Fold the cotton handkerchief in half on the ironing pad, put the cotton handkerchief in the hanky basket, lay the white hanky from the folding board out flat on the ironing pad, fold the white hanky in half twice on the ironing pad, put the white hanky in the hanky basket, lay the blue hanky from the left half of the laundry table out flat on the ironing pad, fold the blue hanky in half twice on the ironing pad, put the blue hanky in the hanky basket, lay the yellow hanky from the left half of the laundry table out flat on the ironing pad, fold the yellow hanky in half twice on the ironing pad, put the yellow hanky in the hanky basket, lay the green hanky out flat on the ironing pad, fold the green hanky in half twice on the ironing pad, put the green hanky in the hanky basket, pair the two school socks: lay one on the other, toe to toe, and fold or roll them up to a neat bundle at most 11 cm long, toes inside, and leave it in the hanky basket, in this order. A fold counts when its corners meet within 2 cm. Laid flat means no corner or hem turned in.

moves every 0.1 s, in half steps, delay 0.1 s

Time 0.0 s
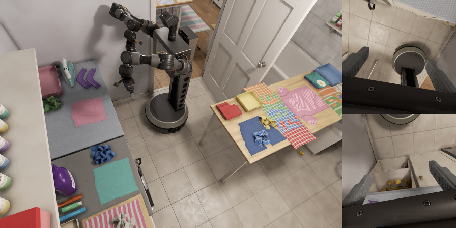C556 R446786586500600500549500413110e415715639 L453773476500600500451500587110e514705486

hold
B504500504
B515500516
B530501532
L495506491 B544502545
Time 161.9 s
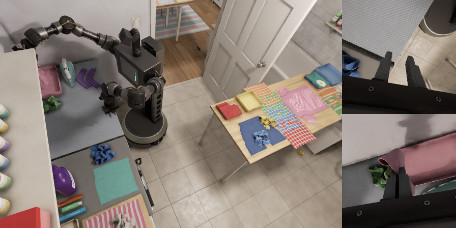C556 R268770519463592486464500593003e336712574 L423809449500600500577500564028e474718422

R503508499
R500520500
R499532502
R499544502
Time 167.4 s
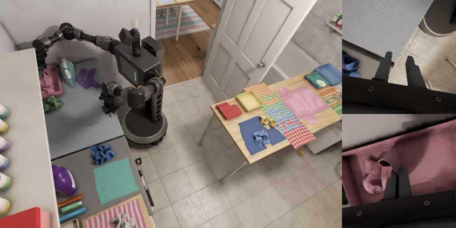C556 R253819550465593487461499592003e321744602 L423809449500600500577500564028e474718422

R483512534510500502500
R482514536512500503500e498518504
R484514539512500503500
R484514539512500503500
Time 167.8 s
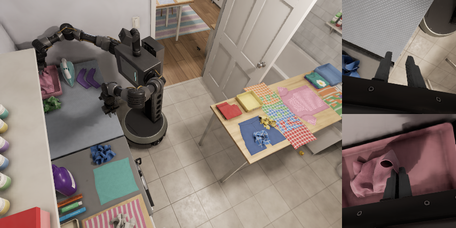C556 R251821556464593492461493592003e320746602 L423809449500600500577500564028e474718422

R482514536510498502500
R482516536509498504500
R483516534507500503500
R484520532506500502500
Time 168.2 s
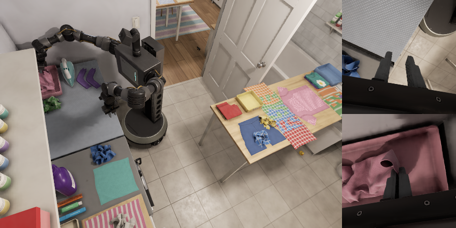C556 R247825565462593499460485591003e320749602 L423809449500600500577500564028e474718422

R487524529504500502500e495524507
R488528528
R488528528
R486528527
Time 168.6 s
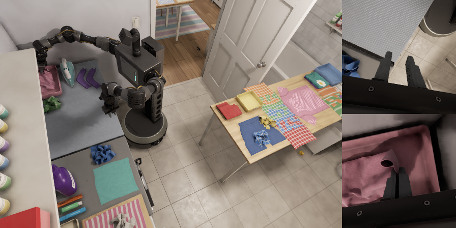C556 R244829570462592501461483590003e319752604 L423809449500600500577500564028e474718422

R489528526
R491530522
R491532520
R494532515
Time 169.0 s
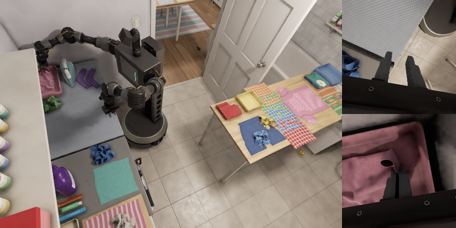C556 R242836576462592501461483590003e319757605 L423809449500600500577500564028e474718422

R497530507
R498524504
R499516502
hold
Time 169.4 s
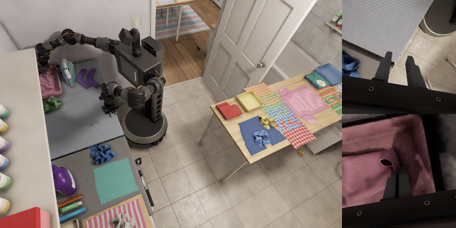C556 R241842577462592501461483590003e319760605 L423809449500600500577500564028e474718422

R500502500
hold
hold
hold
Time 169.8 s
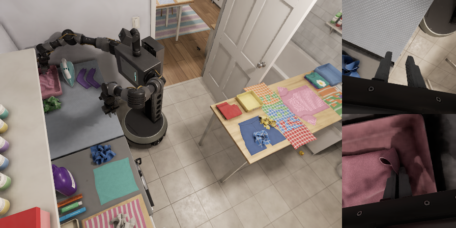C556 R241843577461592501461483590003e319760605 L423809449500600500577500564028e474718422

hold
R498500506500500500514
R496500509500500500517
R495498511
R495494511
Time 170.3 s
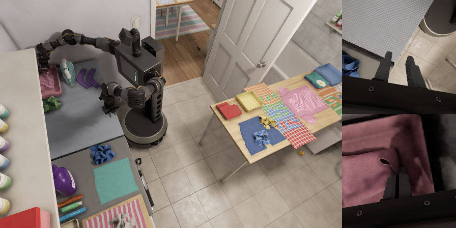C556 R240843579462592501461483590003e319760605 L423809449500600500577500564028e474718422

R498482510
R501470507
R507454503
R511446500
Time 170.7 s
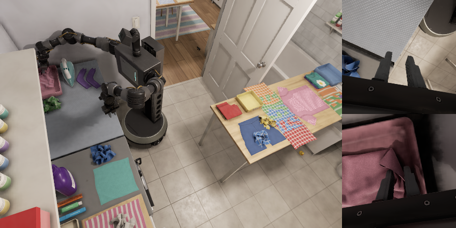C556 R240839580462592501461483590020e319759607 L423809449500600500577500564028e474718422

R514450493497500497500
R515460485494500493500
R519458476491500492500
R524448469487500490500
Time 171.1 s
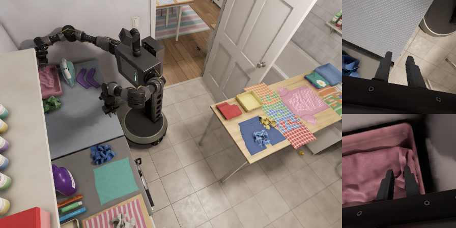C556 R243829578464593498460486591020e320754609 L423809449500600500577500564028e474718422

R527444468485500489500
R525450472487500490500
R518464477492500492500
R513476486493500495500
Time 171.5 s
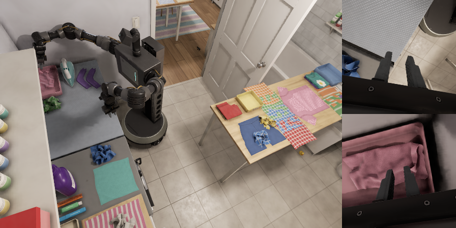C556 R248818572471595489460498591020e321748609 L423809449500600500577500564028e474718422

R505488493
hold
hold
hold
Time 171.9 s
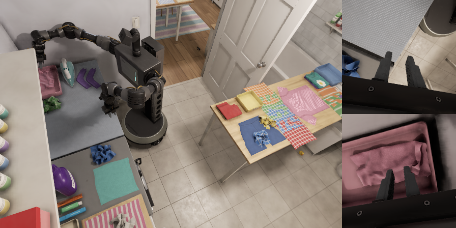C556 R249816571471595487460500592020e321747610 L423809449500600500577500564028e474718422

hold
R505508489501500498511
R511516479502500496529
R514526467502500494500
R517532460502498494535
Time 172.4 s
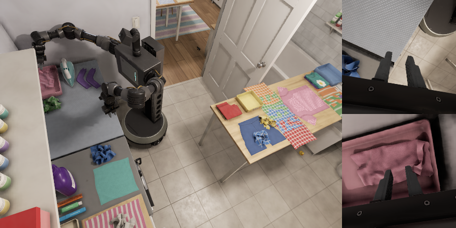C556 R250818569473595488460500591032e321748608 L423809449500600500577500564028e474718422

R520536454503498493500
R521536457503498493525
R521534457502498494500
R520534458502498494515e496508464
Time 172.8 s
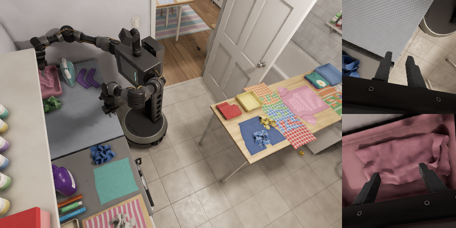C556 R253825560477597489459500591081e319750601 L423809449500600500577500564028e474718422

R518538464502500494500
R515542470502500496500
R510548481
R504548491
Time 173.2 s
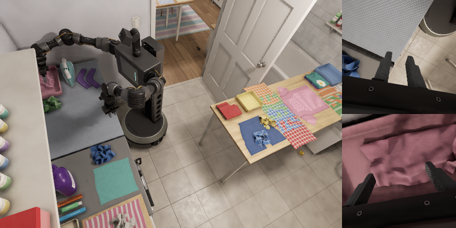C556 R257833552481598491458500591096e318753594 L423809449500600500577500564028e474718422

R502540496
R502528496500500500500
R501520498
R500516500
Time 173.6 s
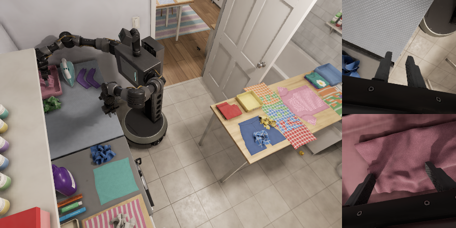C556 R257841551481598491458500591096e318758593 L423809449500600500577500564028e474718422

R500514500
R502512501
R500508500
R500504500
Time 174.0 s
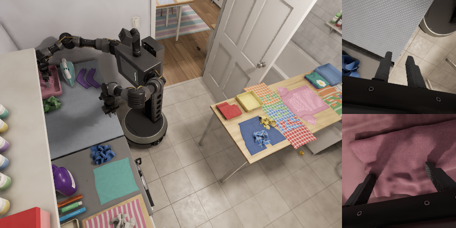C556 R257845551481598491458500591096e318760592 L423809449500600500577500564028e474718422

hold
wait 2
R500502500
R502502496
R503502493
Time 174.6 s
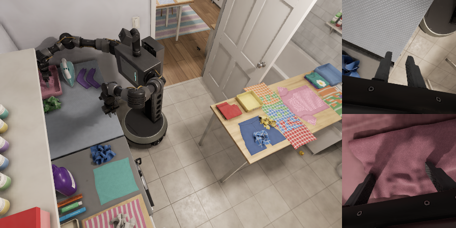C556 R257845551481598491458500591096e318760592 L423809449500600500577500564028e474718422

R507502488
R509502484
R511502479
R510502476
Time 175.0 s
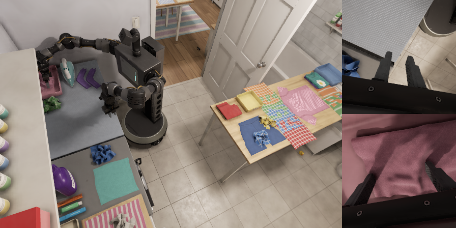C556 R259845548481598491458500591096e318760591 L423809449500600500577500564028e474718422

R511502474
R511500474
R512500477
R511500479
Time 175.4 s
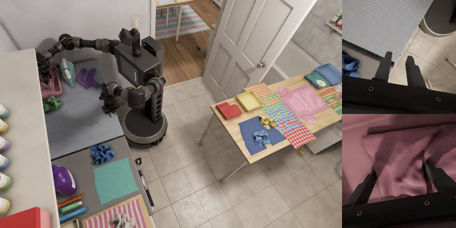C556 R261845544481598491458500591096e318760589 L423809449500600500577500564028e474718422

R510500482
R506502485
R503498493
R501486498
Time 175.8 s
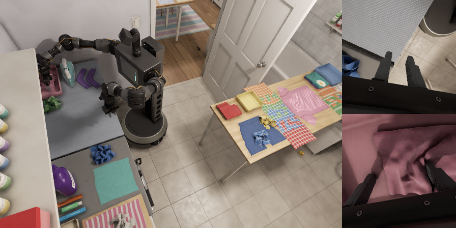C556 R263845540481598491458500591096e318760587 L423809449500600500577500564028e474718422

R498472504500500500492
R496460516
R491454527
R487456540
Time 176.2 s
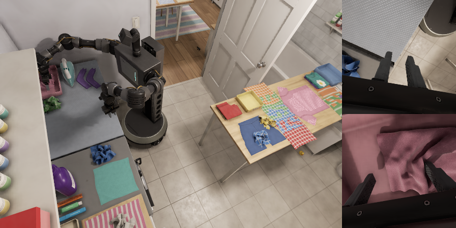C556 R262840541481598491458500591095e318757588 L423809449500600500577500564028e474718422

R485460550500500500492
R483464556
R483466556500500500492
R483466549
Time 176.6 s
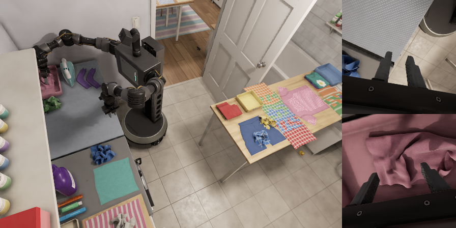C556 R259831552481598491458500591074e319752597 L423809449500600500577500564028e474718422

R487470545500500500492
R490476535
R492486523500500500492
R495494511
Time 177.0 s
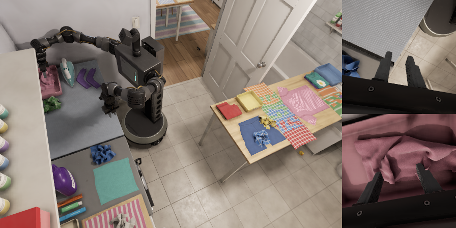C556 R257826560481598491458500591064e319750600 L423809449500600500577500564028e474718422

R498498504501500498492
hold
R501500498500500500492
hold
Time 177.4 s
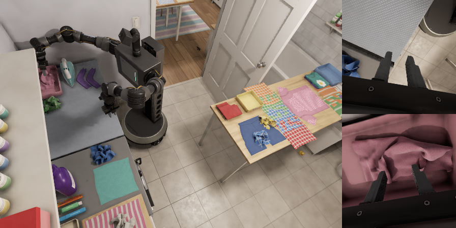C556 R256825561482598491458501591048e319750600 L423809449500600500577500564028e474718422

R502500501500500500492
hold
hold
R499502506506500502500
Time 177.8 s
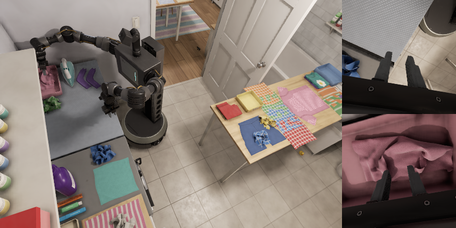C556 R256825561482598491458501591032e319750601 L423809449500600500577500564028e474718422

R499506513511500505500
R500512522517500507500
R500514526521500507505e501494492
R498516530523500508500
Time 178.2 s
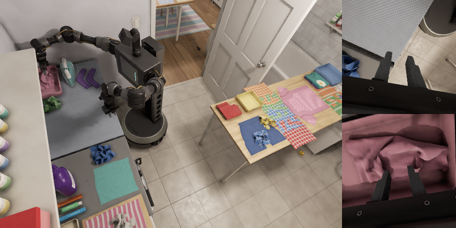C556 R256826564479598498458493590032e319750600 L423809449500600500577500564028e474718422

R499514528523500508500
R500516526521502507497
R501514524518502508503
R500510520515500506500
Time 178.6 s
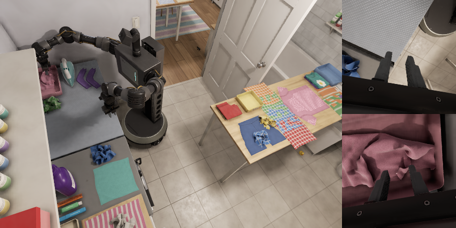C556 R256830570474595515459475588037e319750597 L423809449500600500577500564028e474718422

R501506513509500504500
hold
hold
hold
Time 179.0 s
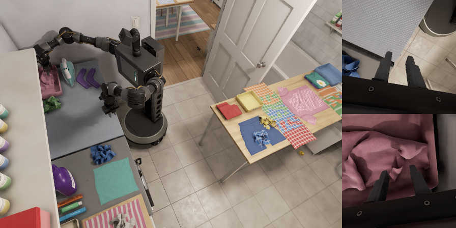C556 R256831572471594520460469586040e319750597 L423809449500600500577500564028e474718422

hold
hold
R506506502507500499500
R510514502513502499500
R517524501520504500500
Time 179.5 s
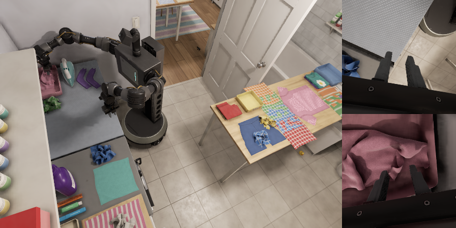C556 R256832573472593523460467586040e319751596 L423809450500600500577500564028e474718422

R522530500522504500504
R517534501518504499500
R512530503513502499500
R506524502
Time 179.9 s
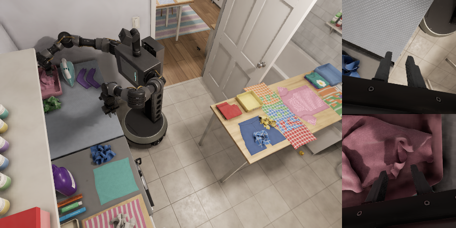C556 R260838573473589536462456582044e318754588 L423809449500600500577500564028e474718422

R502518501502500501493
R499510502
R498504504500500500492
R499502506500500500493
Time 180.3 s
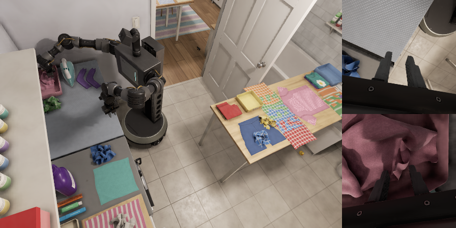C556 R260841573473589537462455581036e318756586 L423809449500600500577500564028e474718422

R499504508
R497504507500500500493
R498502506
R498502506500500500493
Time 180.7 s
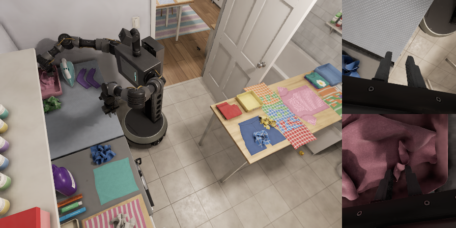C556 R260842575473589537462455581024e318757587 L423809449500600500577500564028e474718422

R498502506
R497502507500500500493
R498502506
R498504506500500500497
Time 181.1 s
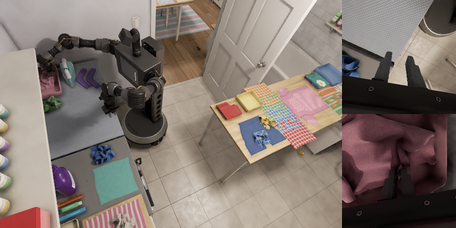C556 R259843576473589537462455581010e318757587 L423809449500600500577500564028e474718422

R498504506
R499502506500500500497
R499502506
hold
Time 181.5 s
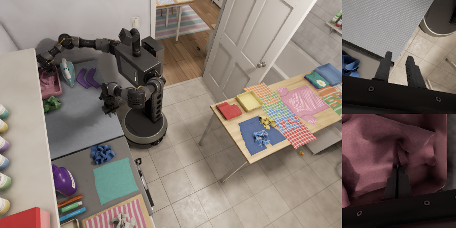C556 R259843577473589537462455581002e318758588 L423809449500600500577500564028e474718422

hold
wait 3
R498496504
R497494507
R495492513
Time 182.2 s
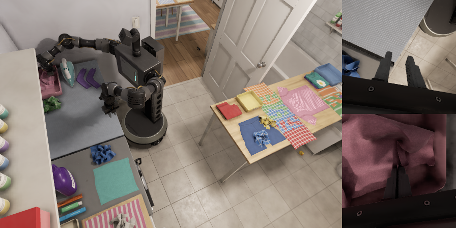C556 R258843577473589537462455581002e318758588 L423809449500600500577500564028e474718422

R493492517
R494490519
R493492521
R493494521
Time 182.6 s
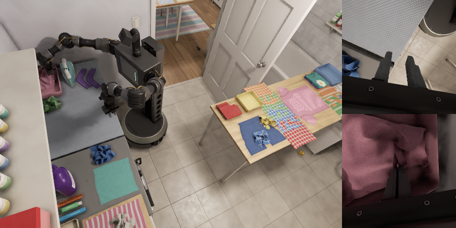C556 R257842581473589537462455581002e318757591 L423809449500600500577500564028e474718422

R491498520
R492500518
R494500519
R494500519
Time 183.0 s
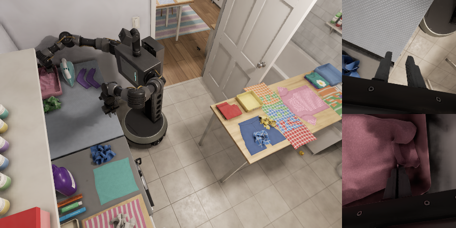C556 R255841585473589537462455581002e318757594 L423809449500600500577500564028e474718422

R492500518
R495500513
R497500507
R498500504
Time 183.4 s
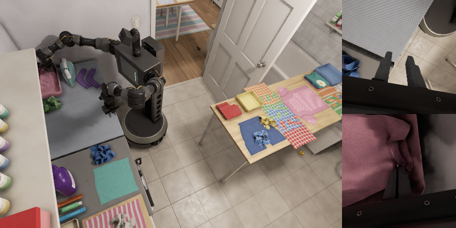C556 R254841588473589537462455581002e318757595 L423809449500600500577500564028e474718422

hold
hold
hold
R499500502500500500514
R498500504500500500507
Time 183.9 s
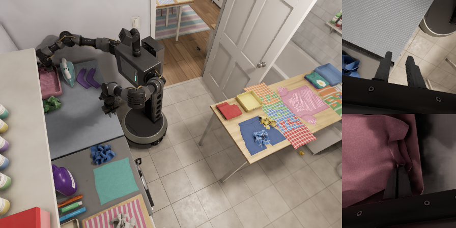C556 R254841589473589537462455581002e318757595 L423809449500600500577500564028e474718422

R499498506
R499496508
R498494510500500500497
R500494511
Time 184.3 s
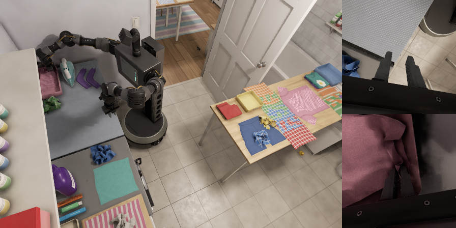C556 R254841590473589537462455581002e318757596 L423809449500600500577500564028e474718422

R500490511500500500507
R498488510
R497484507
R498482504
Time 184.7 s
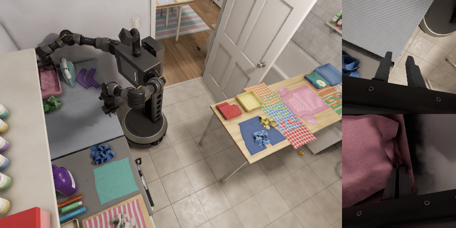C556 R253839592473589537462455581008e318756598 L423809449500600500577500564028e474718422

R499476497500500500497
R501470492
R502462479498500499500
R503456467494500499512
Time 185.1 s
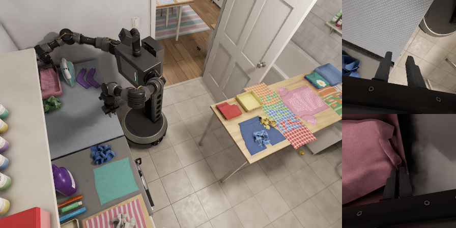C556 R253834591473589537462455581002e319754598 L423809449500600500577500564028e474718422

R507458457487500499500
R510462450485498500521
R510466450483498499500e504472500
R509466449484498497500
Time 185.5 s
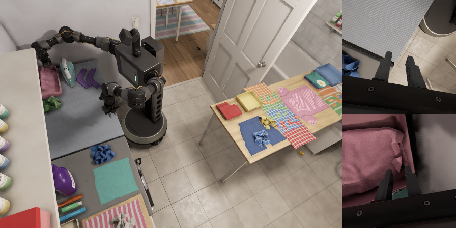C556 R255825581473592527461464585023e320747597 L423809449500600500577500564028e474718422

R510470452484498497500
R508472456486498498507
R507478468489498500500
R503484477494498499500
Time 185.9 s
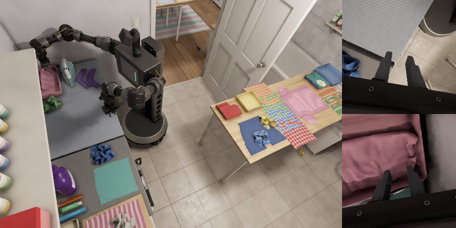C556 R256819573474595518460472587030e320744597 L423809449500600500577500564028e474718422

R502494490496500500500
R500498496498500499500
hold
hold
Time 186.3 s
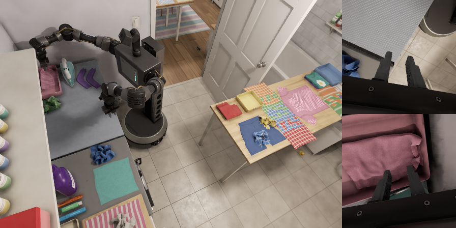C556 R256818571474595516459474588030e320743597 L423809449500600500577500564028e474718422

R502500501
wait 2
R499508482494500504496
R496518464488498508492
R496526444480498511500
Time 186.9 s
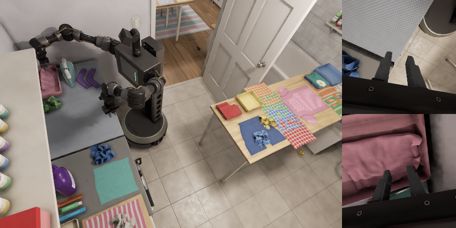C556 R256819568472595513460476588030e320745598 L423809449500600500577500564028e474718422

R493530434475496513500
R494534428471496516492
R495534426473496517500
R493534425473498517494
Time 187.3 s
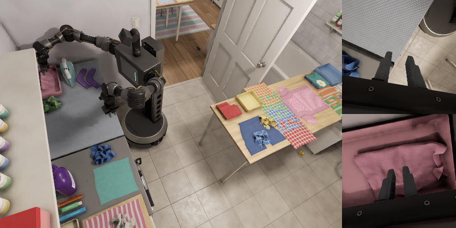C556 R255825557464593499459485590014e320748601 L423809449500600500577500564028e474718422

R493534425474496515500
R492540431475496513497
R491546440480498511500
R489552454488498508500
